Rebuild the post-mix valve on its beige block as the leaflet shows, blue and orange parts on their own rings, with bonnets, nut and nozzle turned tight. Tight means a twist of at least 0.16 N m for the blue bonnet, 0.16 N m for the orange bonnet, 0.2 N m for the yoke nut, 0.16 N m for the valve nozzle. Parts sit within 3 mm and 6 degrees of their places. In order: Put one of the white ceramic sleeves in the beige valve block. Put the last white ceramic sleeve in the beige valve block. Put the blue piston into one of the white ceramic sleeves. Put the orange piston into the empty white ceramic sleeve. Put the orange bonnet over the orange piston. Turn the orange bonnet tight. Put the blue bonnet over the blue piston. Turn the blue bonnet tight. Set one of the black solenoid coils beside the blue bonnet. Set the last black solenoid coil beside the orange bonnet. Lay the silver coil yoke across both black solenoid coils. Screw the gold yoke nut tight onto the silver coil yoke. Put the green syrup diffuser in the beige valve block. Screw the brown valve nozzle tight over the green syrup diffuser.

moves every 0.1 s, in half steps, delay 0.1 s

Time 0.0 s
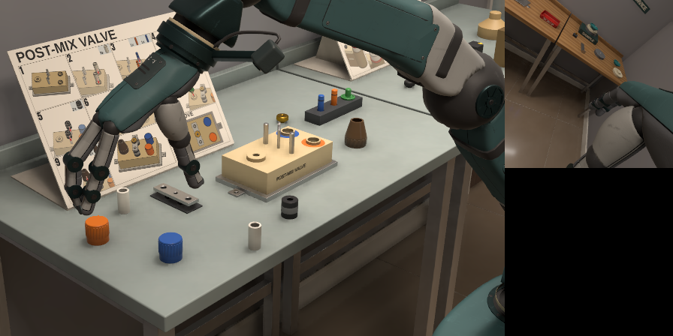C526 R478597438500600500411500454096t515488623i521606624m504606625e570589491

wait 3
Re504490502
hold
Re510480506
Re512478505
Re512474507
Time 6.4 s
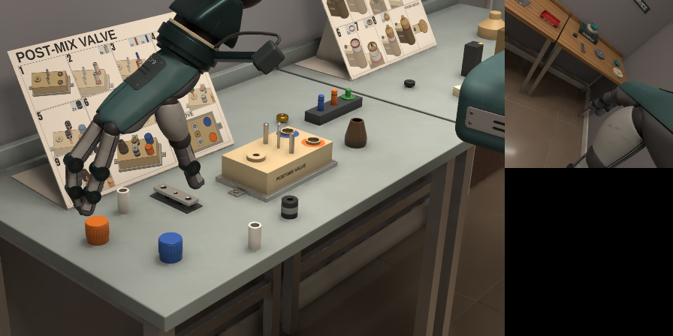C526 R478597438500600500411500454096t515488623i521606624m504606625e565493488

R500486500e498484498
R500472500e498470500
R500458500e500460500
R500450502e502454502
R500452502e502454502
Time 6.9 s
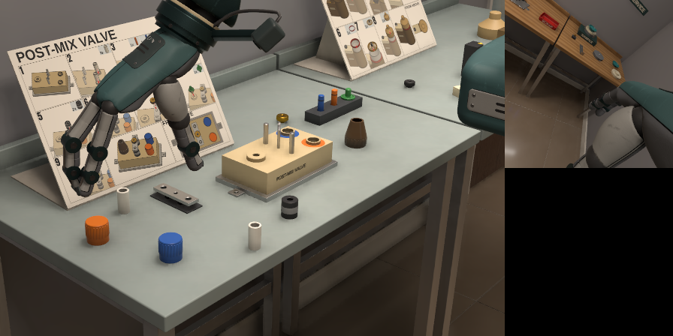C526 R478590438500600500411500454096t515488623i521606624m504606625e565488488

R500464500e498462498
R500482500e498478498
hold
hold
hold
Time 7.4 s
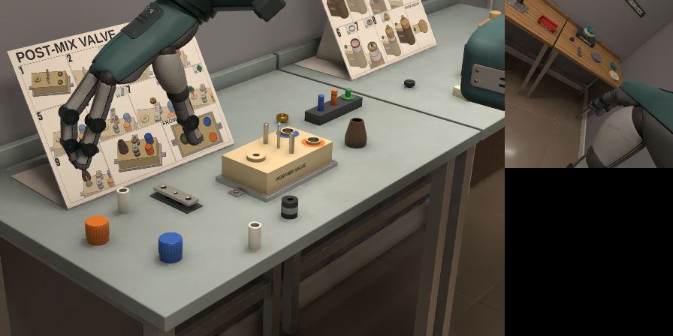C526 R478585438500600500411500454096t515488623i521606624m504606625e565480488

hold
hold
B504500494
B511500482
B520499468
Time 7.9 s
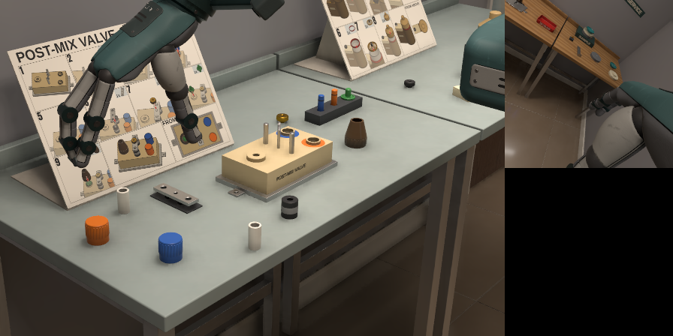C526 R477584440500600500411500455096t515488623i521606624m504606625e565480489

R494500508 B527499455
B535498444
B540498434
B544497427
R500500504 B547497423
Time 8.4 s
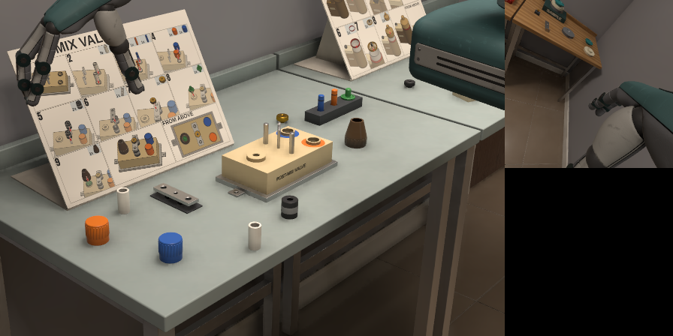C526 R456584481500600500404500473096t515488623i521606624m504606625e553480510

B549496422
B548497423
B545497427
B541497433
B536498441
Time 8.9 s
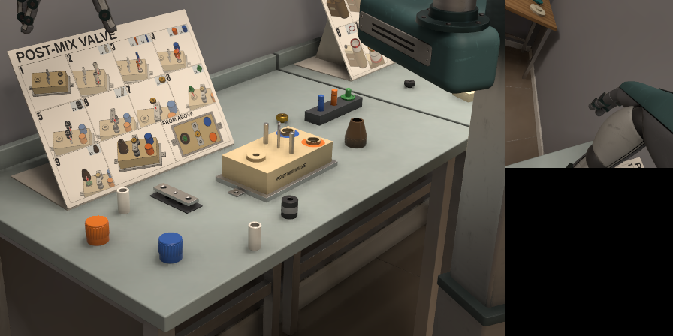C526 R440584547500600500400500500096t515488623i521606624m504606625e541480548

R502498500 B530498453
B522499465
R502498496 B513499479
R502498494
R502498492
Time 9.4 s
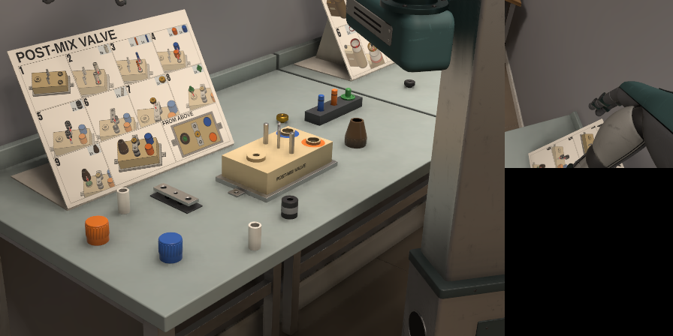C526 R439584580500600499401500513096t515488623i521606624m504606625e540480570

hold
R500500502
hold
hold
hold
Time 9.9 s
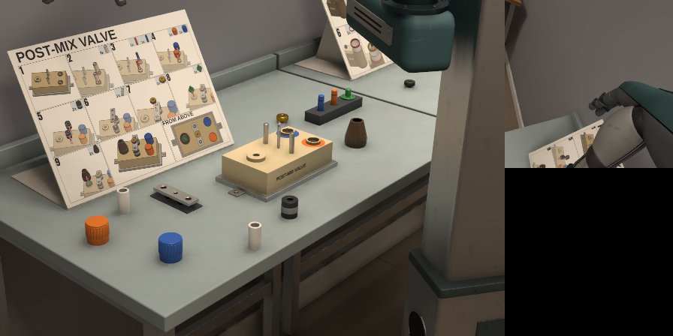C526 R439584580500600500401500513096t515488623i521606624m504606625e540480570

R512510495t500502501i500498501m500498500
R524522493t500512501i500488501m500488500
R539538486500498500500t500511501m500488500
R549548482500496500500t500513500i500488500m500488500
R563560475t500511500i500489500m500488500
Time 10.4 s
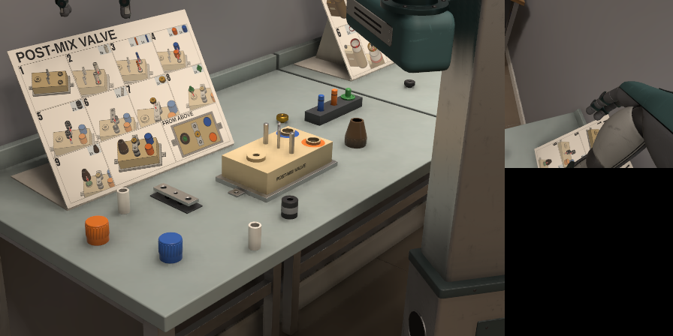C526 R445590577500600500401500512080t515499624i521594626m504595625e540480570

R571570473500496500500t500512500i500488500m500488500
R575574472500496500500t500514500i500489500m500488500
R575574472500494500500t500512500i500489500m500488500
R575574472t500503500i500498500m500499500
R575574470500494498500t501515497i500489498m500495498
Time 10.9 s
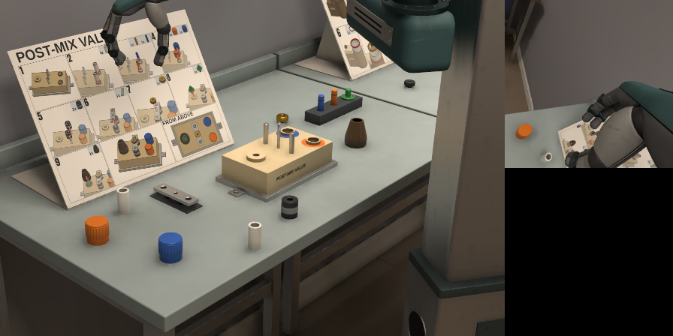C526 R463608571499600500400499508044t515517624i521576626m504577625e539480568

R575574470500494498500t500502500i500497500m500497500
R575574470500494500500t500504500i500496500m500497500
R575574470500494500500t501514497i500490498m500493499
R575574470500492500500t500498500i500501500m500499500
R575574472500492500500
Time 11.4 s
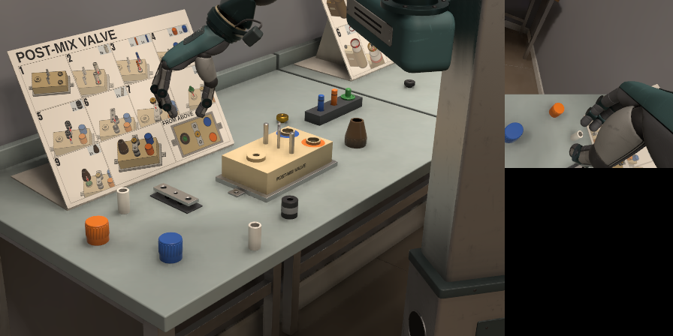C526 R484629562500600500400500502023t516530623i521566624m504571624e530490565

R577574472500492500500t499490502i500507501
R577572470500492498500
R575572470500492498500
R565566473500492500500
R553560479500492500500
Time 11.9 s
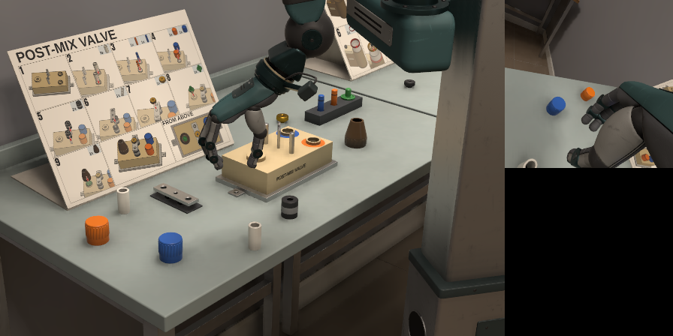C526 R503647555500600500400500495038t515520625i521573625m504573625e518508560

R537550486
R522538491
R510520496
hold
R500500498
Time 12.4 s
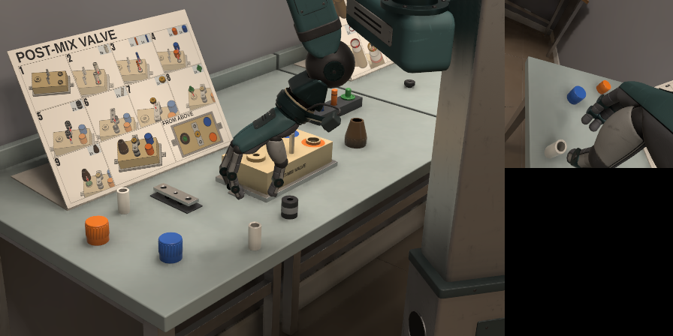C526 R508656553500600500400500493038t515520625i521573625m504573625e514518558

hold
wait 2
R500524500500498500500t500504499i500499500
R502550498t501508499i500497500m500499500
R502564498t500505500i500496500m500496500
R502558498t500503500i500496500
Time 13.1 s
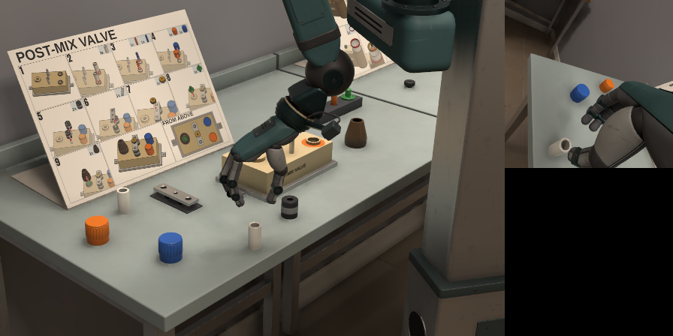C526 R508661553500600500400500492034t515524624i521572625m504573625e512523557

R502546500t500502500i500496500m500496500
R502532500t500503500i500496500m500496500
R500518500i500496500m500496500
R500508500t500503500i500496500m500496500
Rt500503500i500496500m500496500
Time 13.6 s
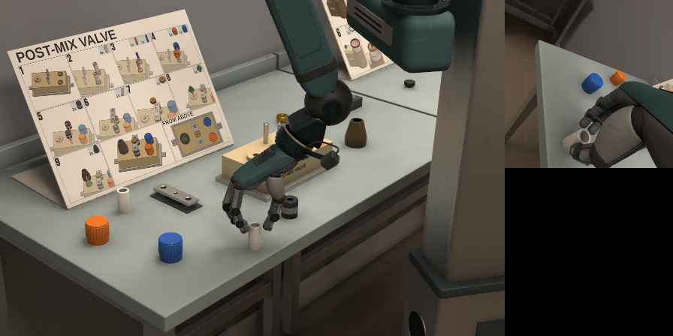C526 R508671553500600500400500492023t516528624i521566625m504566625e510534557

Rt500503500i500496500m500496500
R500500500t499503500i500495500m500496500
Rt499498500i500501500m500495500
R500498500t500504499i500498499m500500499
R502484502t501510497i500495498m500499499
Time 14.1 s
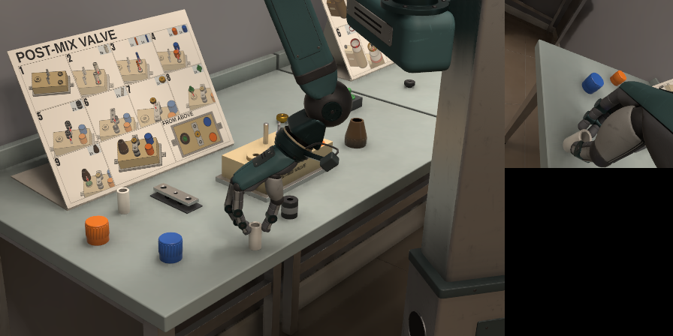C526 R508672553500600500400500492017t515530625i521561626m504561626e510535557

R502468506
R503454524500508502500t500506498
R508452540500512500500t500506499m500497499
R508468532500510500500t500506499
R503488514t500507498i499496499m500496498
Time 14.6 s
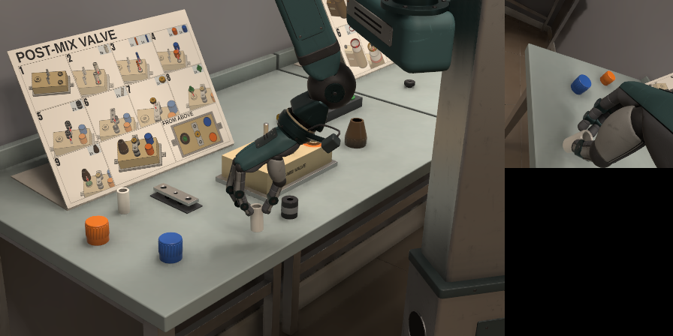C526 R509662558500600500400500497014t516532624i521559625m504563625e512525562

Rt500509498i499495499m500495498
hold
R500498506500502500500
R503494516500506500500i500495498m501495498
R503494514t500510497
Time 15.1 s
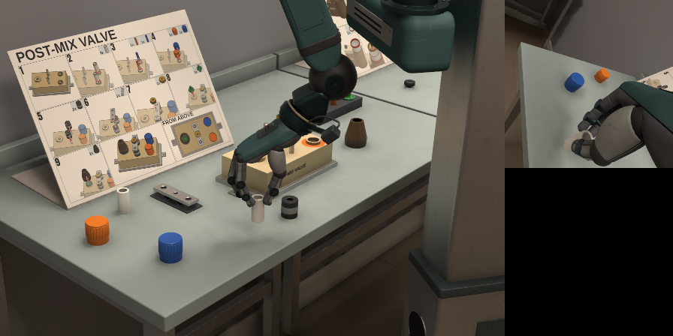C526 R509662559500600500400500498013t516533624i521559625m503562625e512525563

R502498506
hold
hold
Ri499495498m500494498
R498500502t501511496
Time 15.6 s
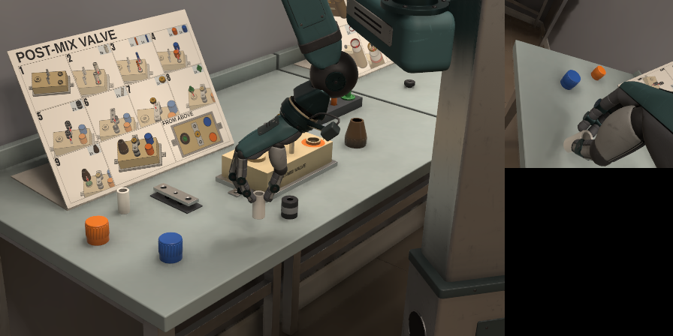C526 R510661560500600500400500501013t516533624i521559625m504562625e512525564

R486498503
R472496509500502500500
R468488532500510500500
R471480555500518500500
R476472579500524500500
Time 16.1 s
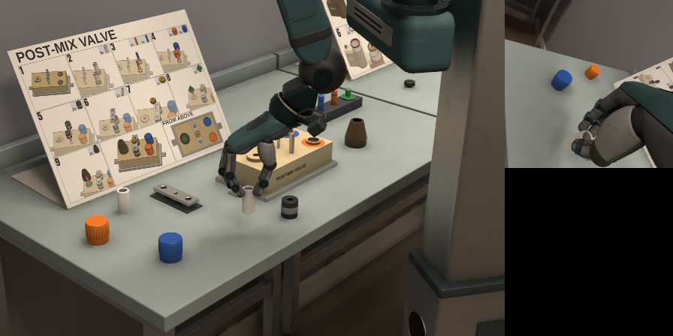C526 R504660565500600500400500505013t516533624i521559624m504562625e512522567

R483470595500528500500
R499468600500530500500t499510497
R517468599500530500500
R542468590500530500500
R562468581500528500500
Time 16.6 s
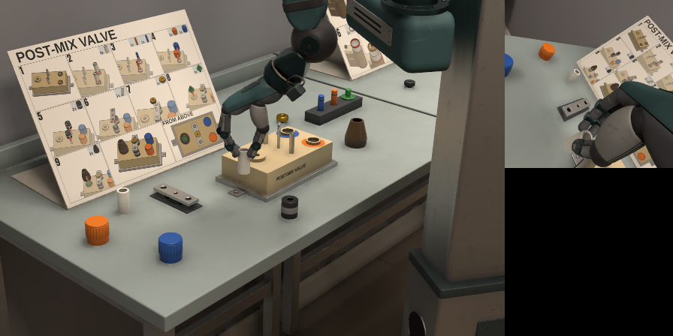C526 R504652588500600500405500530013t516533624i521559624m504562625e519513585

R560466583502530500500
R548464590502530500500
R537464596502532500500
R529466601500530500500
R527476603500530498500
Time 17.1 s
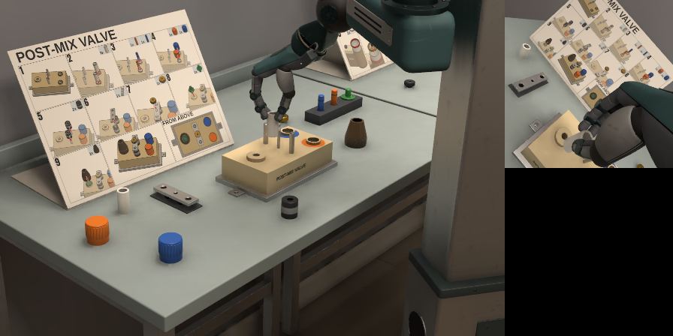C526 R516643609499600500416500555013t515533624i521559624m504562625e531504602

R527488607500530498500
R527510603502528500500
R527528597502524500500
R526544581502520500500
R521548565502516500500
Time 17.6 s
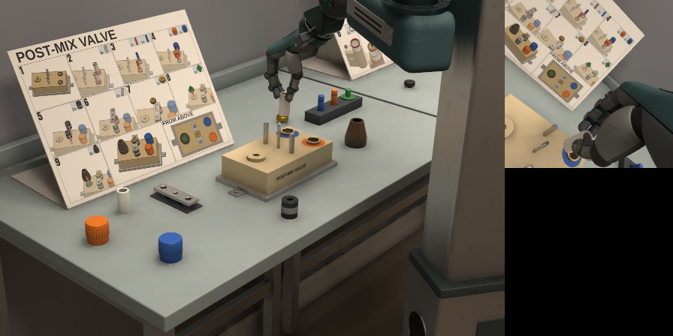C526 R523645634500600500432500573013t515533624i521559624m504562625e543503616

R516544543502510500500
R509536524
R504522510500502500500
hold
hold
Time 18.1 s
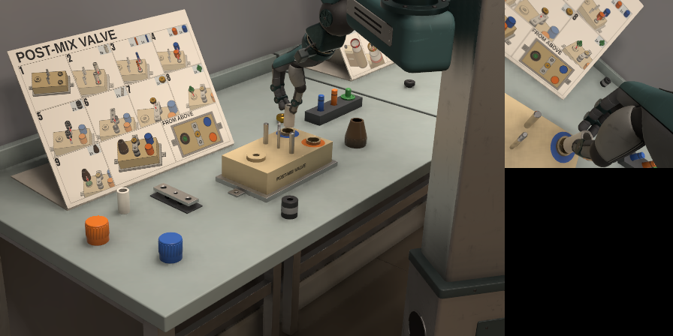C526 R525654642500600500437500578013t515533624i521559624m504562625e544513624

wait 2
R498506502i500495499m501493497
R496514502500498500500
R498518502
R498518500
R500520498
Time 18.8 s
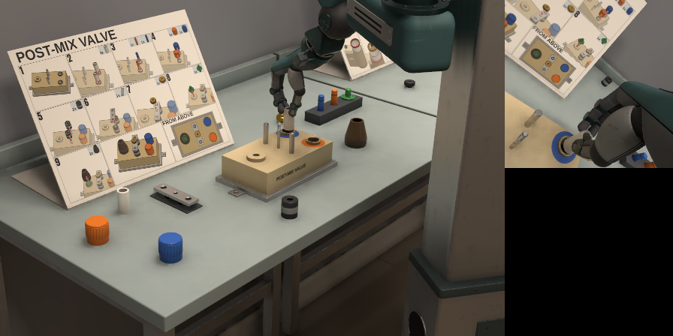C526 R525656642500600500436500577013t515533624i521559625m504562625e544516625

R500526498
R500532498
R498530498500498500500
R500522498
R500512498
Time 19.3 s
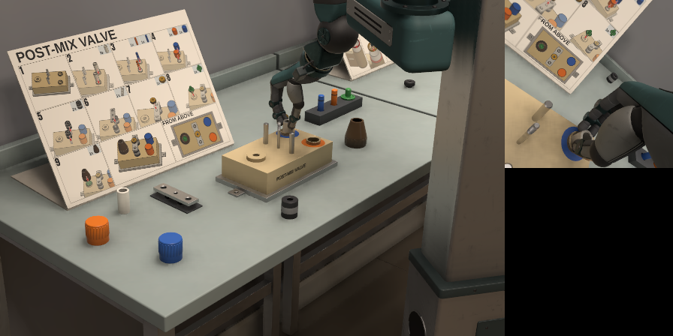C526 R524663642500600500436500577013t515533624i521559625m504562625e542522627

hold
hold
Rt500505499i500498499m500497499
Rt500501500i500501500m500499500
R500500500t500498500i500502500m500502500
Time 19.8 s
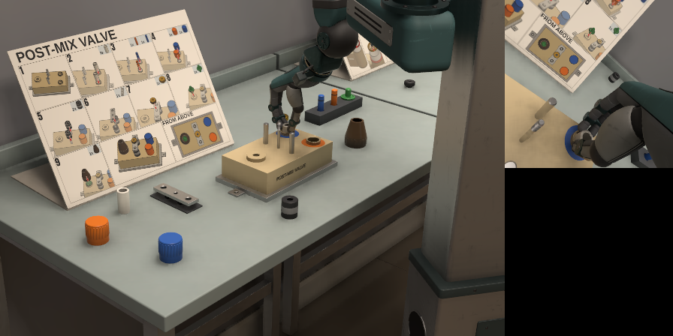C526 R524664642500600500436500577014t515532624i521559625m504562625e542523627

Rt500497500i500504500m500504500
R500500500m500504500
Rt500498500m500502500
Ri500503500
Rt500499500i500503500
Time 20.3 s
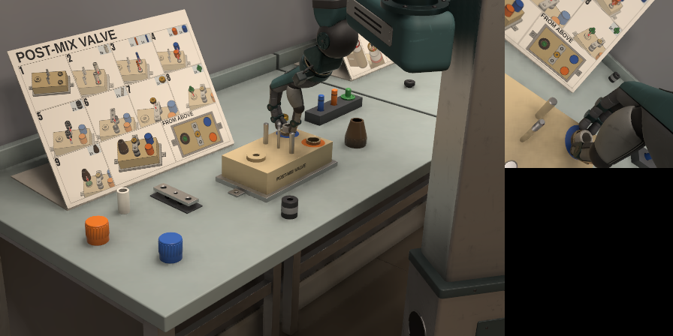C526 R524664642500600500436500577021t515529624i521563625m504566625e542523627

Rt500499500
Rt500499500m500501500
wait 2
R500484500i500501500
R500464500t500493500i500507500m500506500
R494442494500498500500
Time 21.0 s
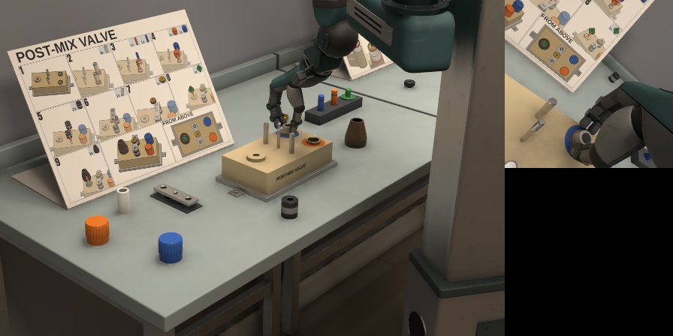C526 R524663642500600500436500577024t515528624i521566625m504567625e542522627

R485432487500494500500
R458440466500486500500
R433458445500478500500
R417480432500472500500
R410494428500470500500
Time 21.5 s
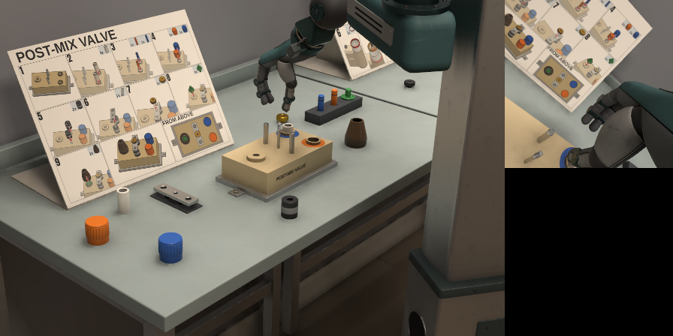C526 R517649635500600500429500570037t515521624i521573625m504573625e540508618

R408506426500470500500
R408510424498472500500
R408514422498472500500
R408514422500474500500
R410514424500474502500
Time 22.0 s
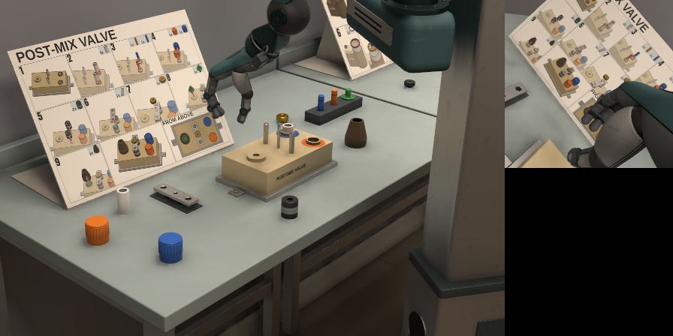C526 R494650618501600500413501549037t515521624i521573625m504573625e528509602

R408512424500476502500
R408514422498478500500
R410514424498478500500
R412514424500480502500
R414514426500480502500
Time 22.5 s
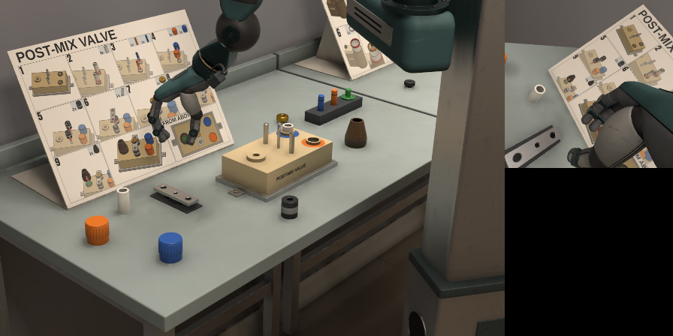C526 R470654599501600500405501530037t515521624i521573625m504573625e518515588

R421516432500484500500
R433518443500488500500
R454522460500492502500
R473524475500494502500
R487516487
